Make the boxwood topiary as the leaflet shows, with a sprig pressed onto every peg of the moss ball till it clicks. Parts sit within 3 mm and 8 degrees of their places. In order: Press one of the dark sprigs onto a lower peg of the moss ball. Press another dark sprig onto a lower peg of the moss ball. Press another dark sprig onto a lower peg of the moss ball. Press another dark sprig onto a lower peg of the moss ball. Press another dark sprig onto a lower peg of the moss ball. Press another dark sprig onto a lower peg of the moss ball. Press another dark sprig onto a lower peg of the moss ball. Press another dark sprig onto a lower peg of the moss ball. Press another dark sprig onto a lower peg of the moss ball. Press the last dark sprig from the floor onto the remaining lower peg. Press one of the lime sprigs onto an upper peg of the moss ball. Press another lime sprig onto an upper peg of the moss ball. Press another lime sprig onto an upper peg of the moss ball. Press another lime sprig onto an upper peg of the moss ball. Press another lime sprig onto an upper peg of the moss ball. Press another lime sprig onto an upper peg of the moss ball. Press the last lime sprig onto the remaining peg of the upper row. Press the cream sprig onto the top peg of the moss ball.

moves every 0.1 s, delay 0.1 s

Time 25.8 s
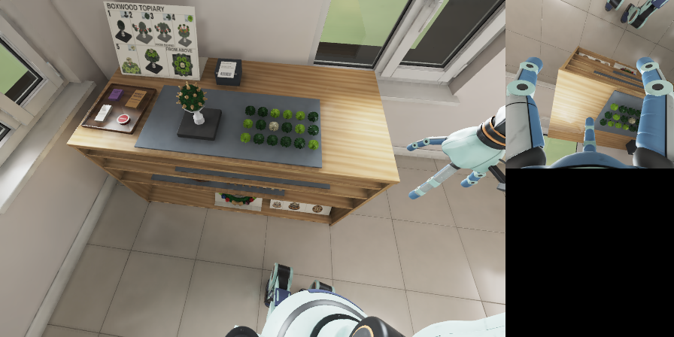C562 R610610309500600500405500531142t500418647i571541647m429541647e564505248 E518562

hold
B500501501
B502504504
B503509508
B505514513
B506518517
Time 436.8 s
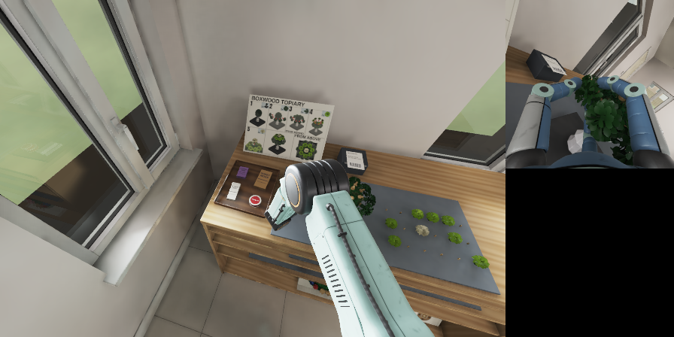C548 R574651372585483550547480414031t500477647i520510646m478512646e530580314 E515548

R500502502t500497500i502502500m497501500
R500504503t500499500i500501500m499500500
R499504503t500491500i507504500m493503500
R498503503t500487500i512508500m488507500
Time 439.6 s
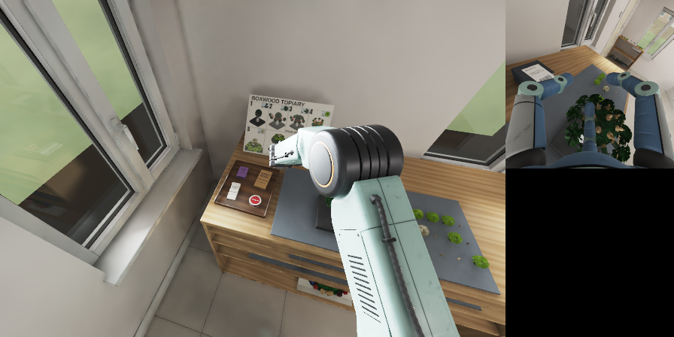C548 R583623375596524512509515402058t500463647i532519647m467519647e537550304 E515548

R518493490508512512500m501500500
R518494490509512512500
R518496490509512512500
R518497490509512512500
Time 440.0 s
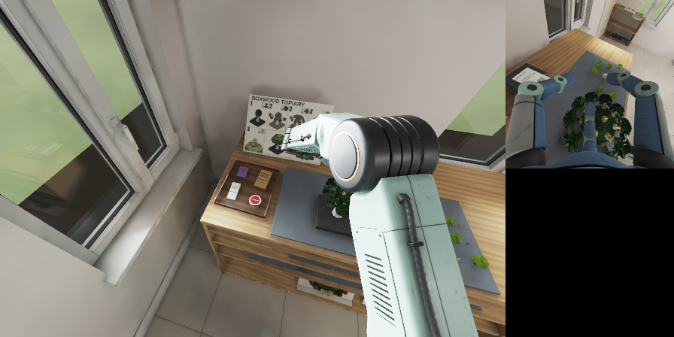C548 R591621371592540500488527405058t500463647i532519647m468519647e543545301 E515548

R518497490509512511500i499500500m501499500
R517498490509512511500
R516500490509512511500
R517501490509512511500
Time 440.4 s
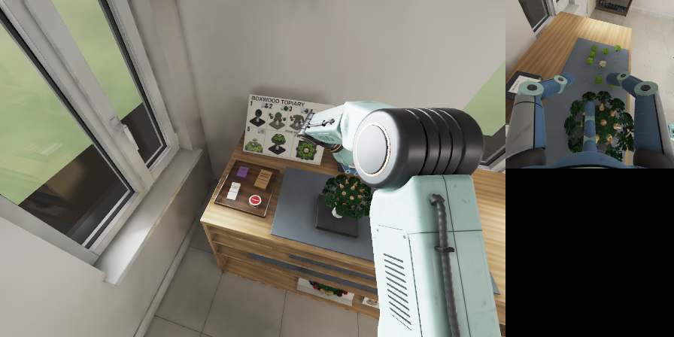C548 R598621366583555491466536413057t500463647i531519647m469518647e550540298 E515548

R518501491509513511500t500501500i499499500
R517502491509513510500
R516504491509513509500
R517504491509513510500
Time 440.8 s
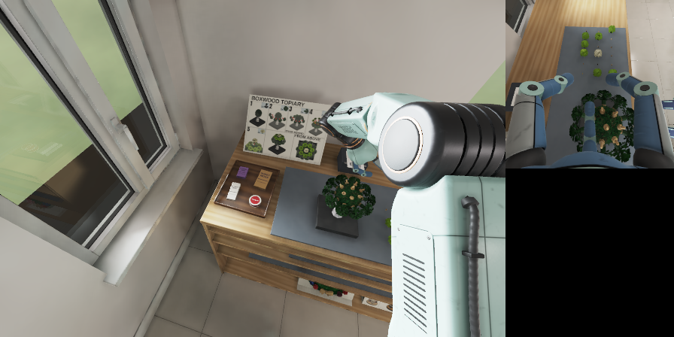C548 R605622362571569484444540427055t500464647i531518647m469518647e557537296 E515548

R517505492509513510500
R517506491509514509500
R516507492508514509500
R516508492508514509500
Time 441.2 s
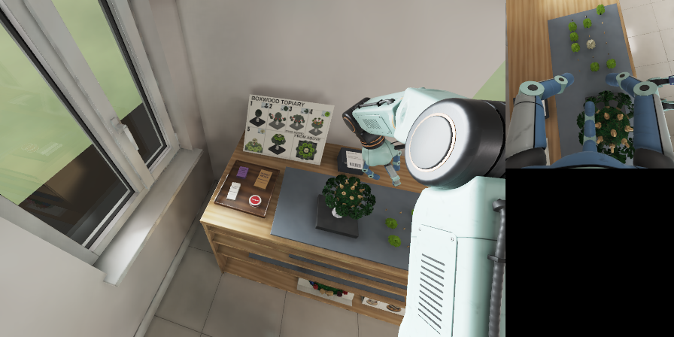C548 R612625358557580481426540446055t500464647i531518647m469518647e564535294 E515548

R516509492509514509500t500501500m501499500
R515510492509514508500
R516511492508514508500
R516512493508514508500
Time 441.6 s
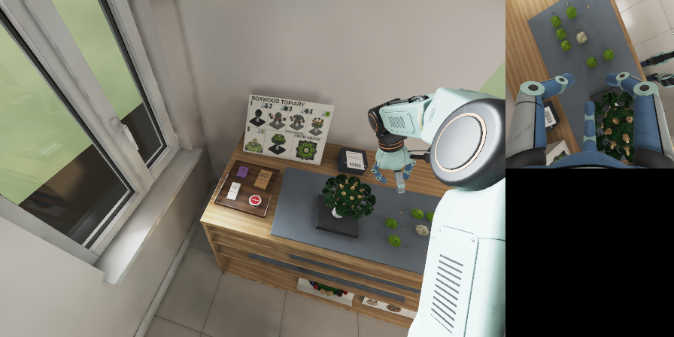C548 R618630355542589481412535468054t500465647i531518647m470517647e571535292 E515548

R515513493508515508500i499499500
R515514493508515508500
R515515493508515507500
R515517493507515507500
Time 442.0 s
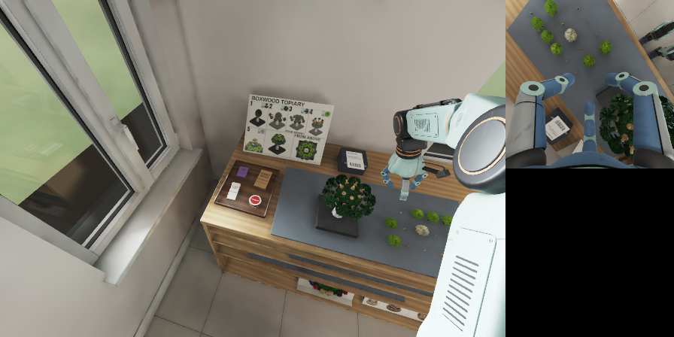C548 R625636352528595484404527493053t500465647i530517647m470517647e578536290 E515548

R515519493507515507500t500502500i499499500m501500500
R514520493507515507500t500501500i499500500
R514522493507515507500
R514526494507516507500
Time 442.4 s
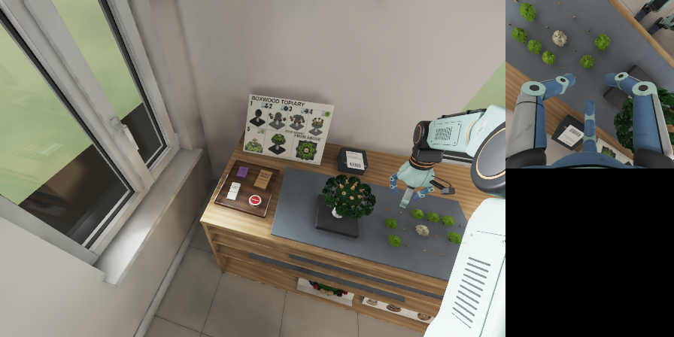C548 R631645349514598490403516518051t500466647i529517647m471517647e586540290 E515548

R513529495507516506500
R513533496506516506500
R513538496506515506500
R510539497505512504500
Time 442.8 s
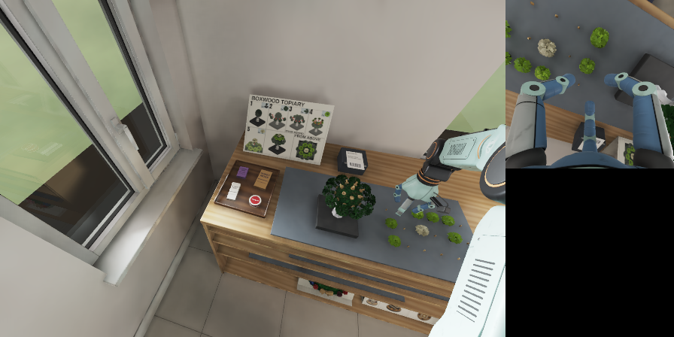C548 R636660347503600497409504542051t500466647i529517647m471517647e594547291 E515548

R507538497504509503500
R503531498503506502500
R501522499
R500511500
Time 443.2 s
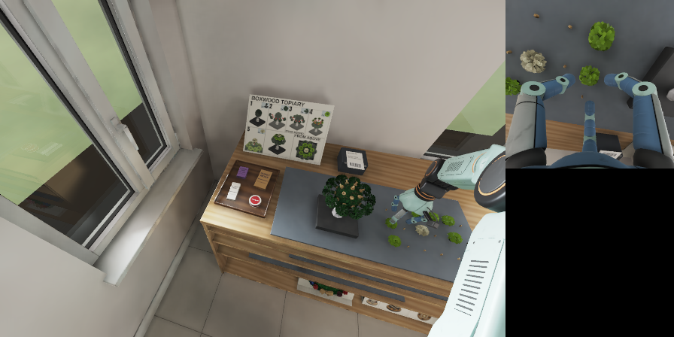C548 R638673346500600500414500550051t500466647i529517647m471517647e599555293 E515548

R500504500
hold
hold
hold
R501505500
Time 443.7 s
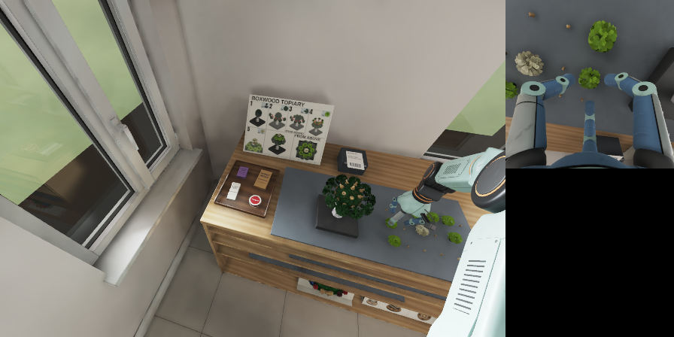C548 R638674346500600501414500550051t500466647i529517647m471517647e599555293 E515548

R502511500499500499500
R501515500
R500516501500500500500
R500514501
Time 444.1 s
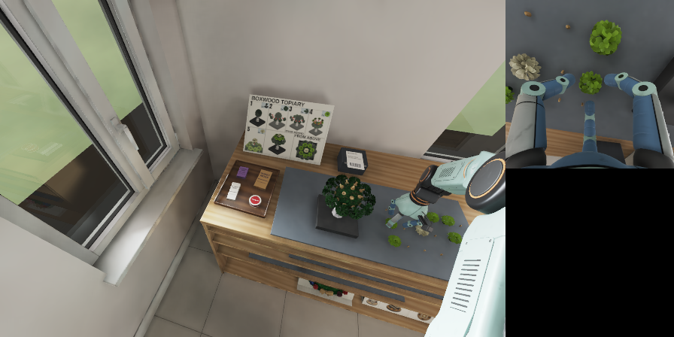C548 R638680347501600500413501550051t500466647i529517647m471517647e600559295 E515548

R500512499
R500508500
R500506500
hold
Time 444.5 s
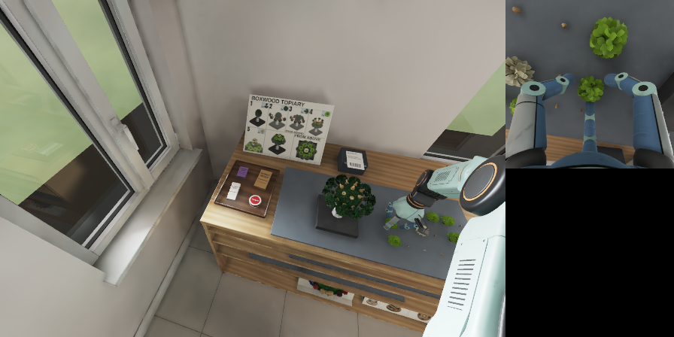C548 R638684347500600500414500550051t500466647i529517647m471517647e601562296 E515548

R500501500
Rt500506500i496497500m504497500
hold
Rt500506500i496497500m504498500
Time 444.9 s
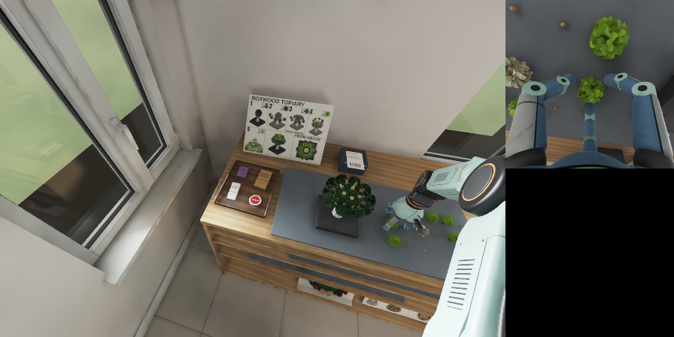C548 R638684347500600500414500550044t500471647i526515647m473515647e601562296 E515548

Rt500506500i496498500m504498500
Rt500506500i496498500m504498500
Rt500506500i496498500m504498500
Rt500506500i496498500m504498500
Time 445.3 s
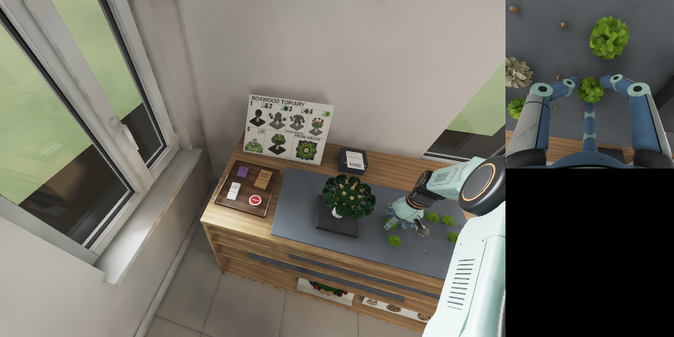C548 R638684347500600500414500550033t500478647i522513647m477513647e601562296 E515548

Rt500501500i496498500m500499500
Rt500503498i497498498m504497498
Rt500506496i493495496m508495496
Rt500507497i494496497
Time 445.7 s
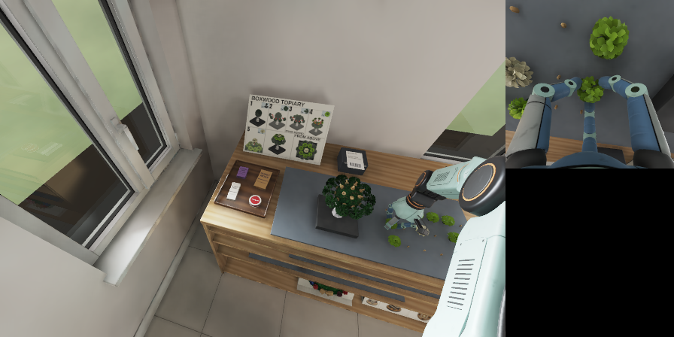C548 R638684347500600500414500550031t500479646i521512646m478512646e601562296 E515548

Rt500505498i495497498m506497498
hold
hold
R500498500i494497498m506496498
R500496500m507496498
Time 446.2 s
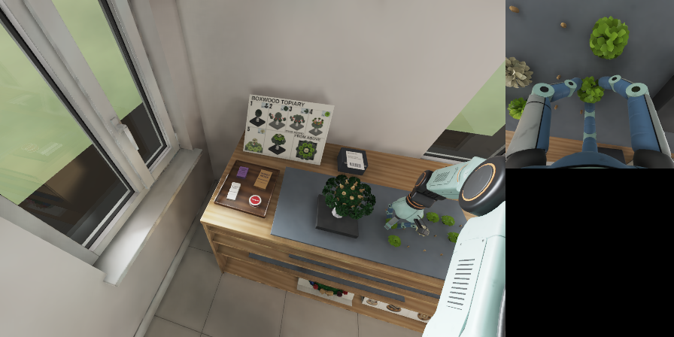C548 R638684347500600500414500550031t500479646i521512646m478513646e601562295 E515548

R500492500
R499489499t500505498
R499486500
R500484500
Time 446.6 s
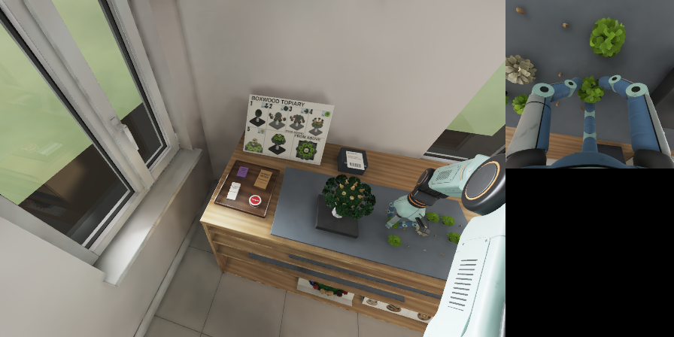C548 R638680346501600500414500550031t500479646i521512646m478513647e600559294 E515548

R499479500499500500500t500506498i493496497m507496497
R497472501
R494464502498499500500m508495497
R491459502497499500500
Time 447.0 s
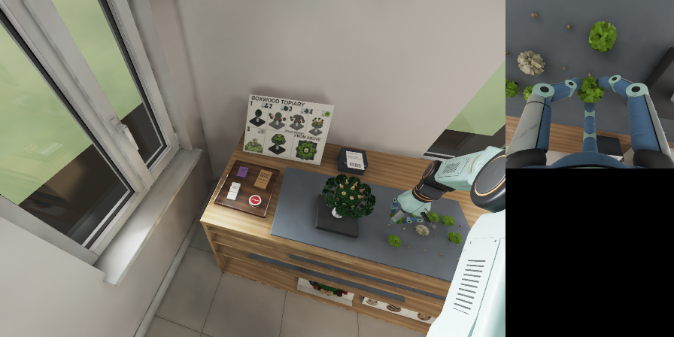C548 R637670347501600499413501550030t500479646i521512646m478513647e597551292 E515548

R487458503496499499500m508495496
R484458504496499498500i492495497
R481459506495498498500
R479461506494498498500t500507498
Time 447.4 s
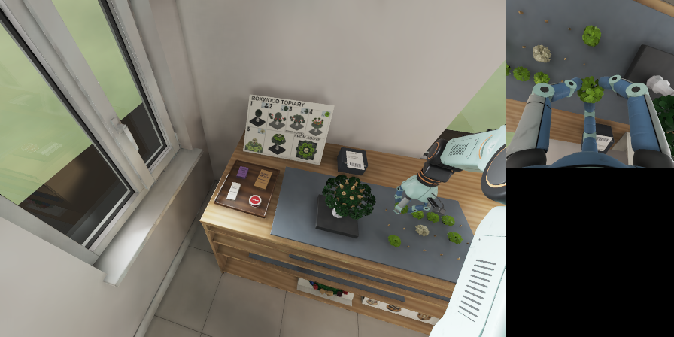C548 R631651348503600494413506548030t500479646i521512646m479512646e589541289 E515548

R476464507494498497500
R473465508494498496500
R470467509493498495500
R469470510493498494500
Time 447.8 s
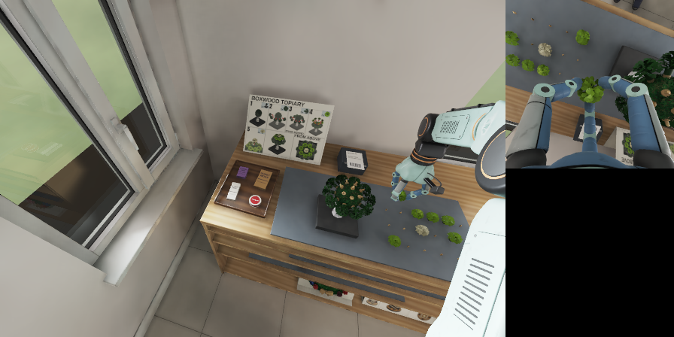C548 R620635351509599486412514545030t500479647i521512646m478513646e580536289 E515548

R466473511493499492500
R464475512492499491500
R462479512492499491500
R459483513493499490500
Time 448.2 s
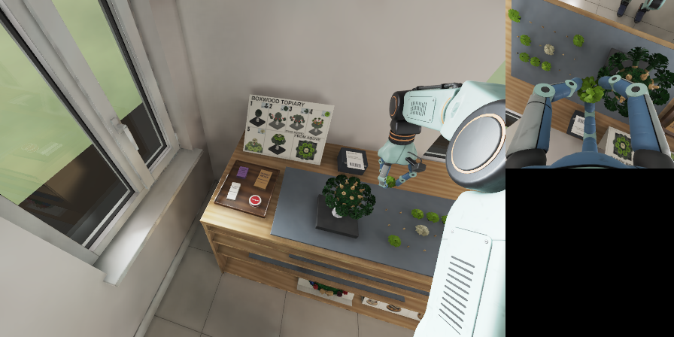C548 R606624355521595475414530540030t500479647i521512646m478513646e569535293 E515548

R458488514494499488500
R458493514494499486500
R457500514495499485500
R457505514496500485500
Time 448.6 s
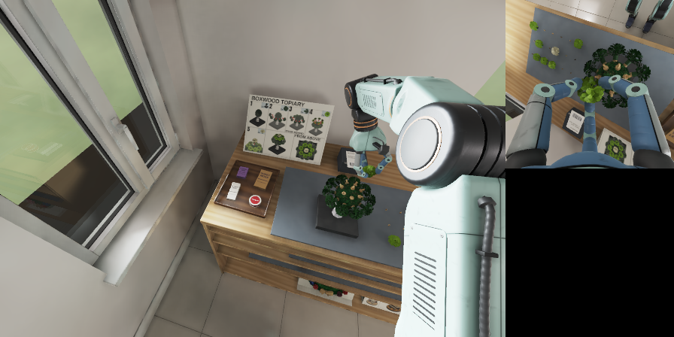C548 R588619361539586468421549536030t500479647i521512646m479513646e556541299 E515548

R459514513498500485500
R463523511499500485500
R474527507500500488500
R486527504501500493500
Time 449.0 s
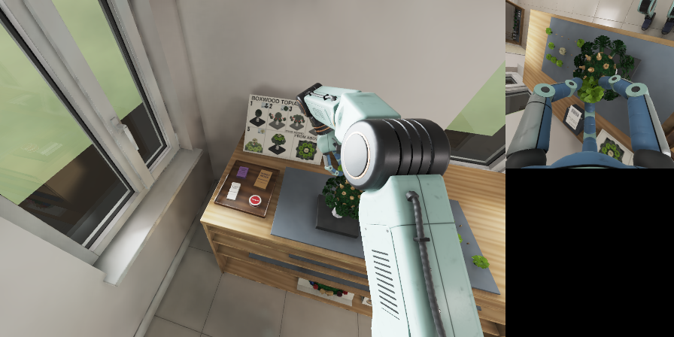C548 R572625366557575465434566534030t500479647i521512646m479513646e544552306 E515548

R497522500501500497500
R502517497
R503508498
R501502499500499500500
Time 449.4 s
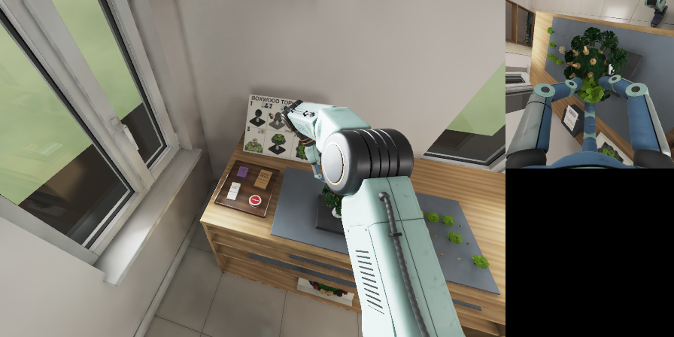C548 R570634366560572466437569535030t500479647i521512646m479513646e543555308 E515548

hold
R500500500
hold
hold
hold
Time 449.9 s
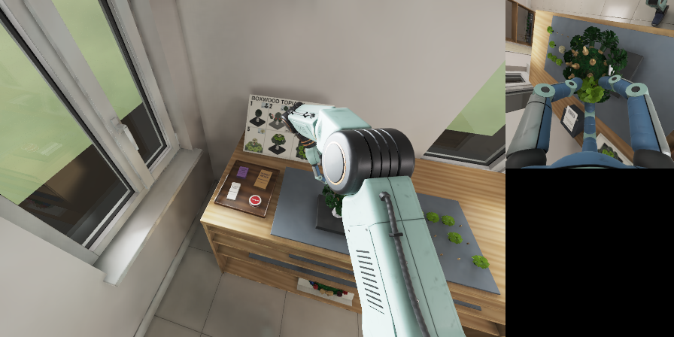C548 R570634366561572467437569534030t500479647i521512646m479513646e543555307 E515548

R501501499
R503502499
R504502498
R504503498
R503503498
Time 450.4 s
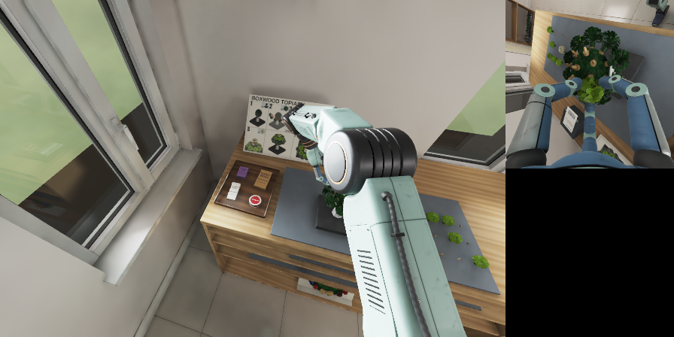C548 R572635365561572467437569534030t500479647i521512646m479513646e543555307 E515548

R502503499
R502502499
R502503499
R502502499
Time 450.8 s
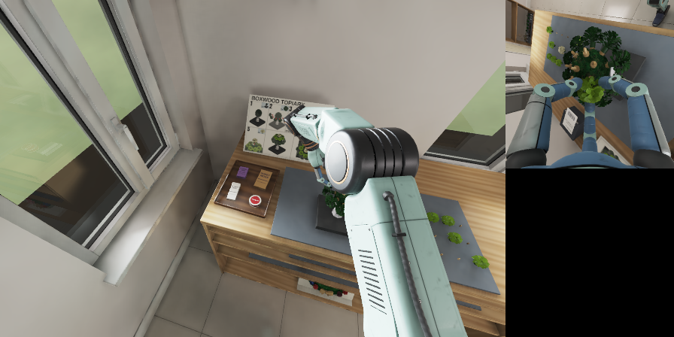C548 R573636365561572467437569534030t500479647i521512646m479513646e544555307 E515548

R501502499t500507497i492497497m507495498
R501501499
hold
R501501500i492495497m509495497
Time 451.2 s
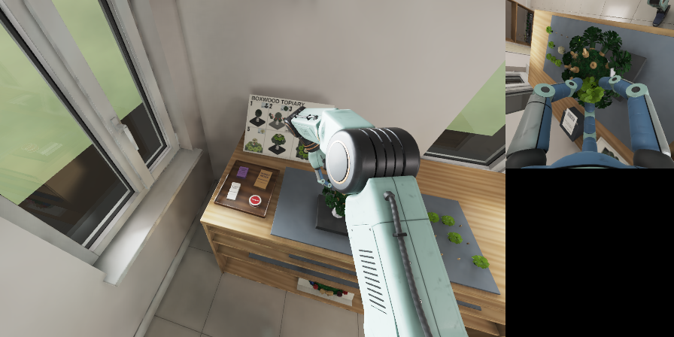C548 R573637364561572467437569534030t500480647i520513646m478513647e544554307 E515548

R501501500
R502501499
R502501499
R501501499
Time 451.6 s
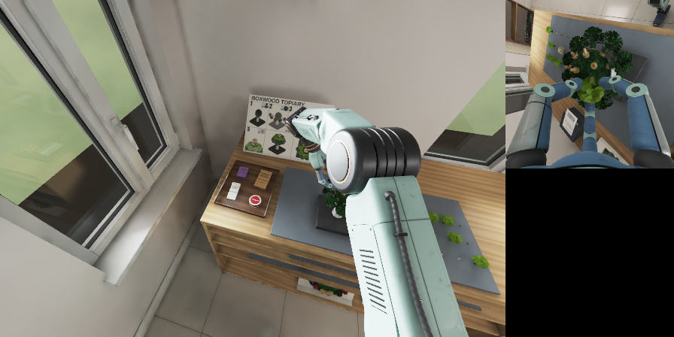C548 R574637364561572467437569534030t500480647i520513646m478513647e544554307 E515548

R501502499
hold
R501501499
R501501499
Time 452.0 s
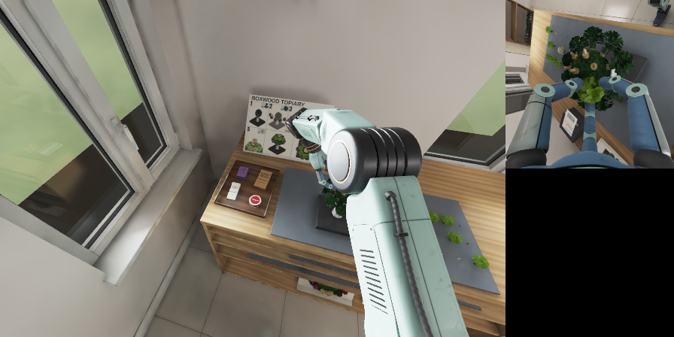C548 R574638364561572467437569534030t500480647i520513646m478513647e544554307 E515548

R501502500
R501502500500501499500
R501501499
R501501499500500500500
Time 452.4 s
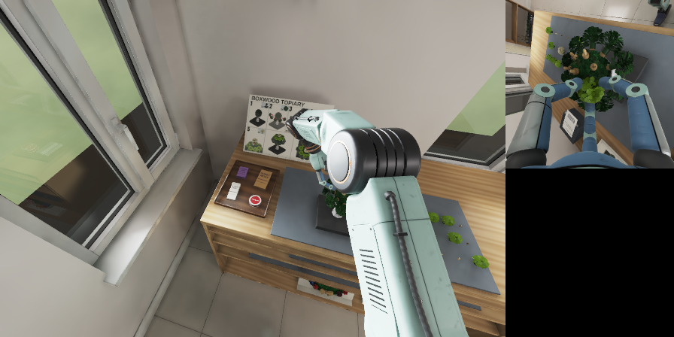C548 R575638364561572466437570535030t500480647i520512646m478513647e545555307 E515548

R502502499
R502502499
R502502499
R503503498
hold
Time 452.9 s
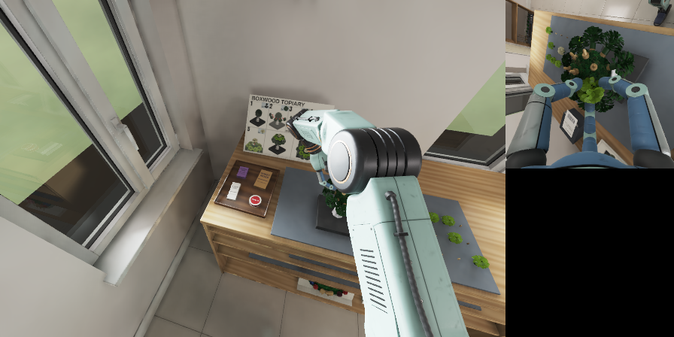C548 R575639364561572466437569535030t500480646i520512646m478513647e545554307 E515548

R500500500
hold
hold
hold
hold
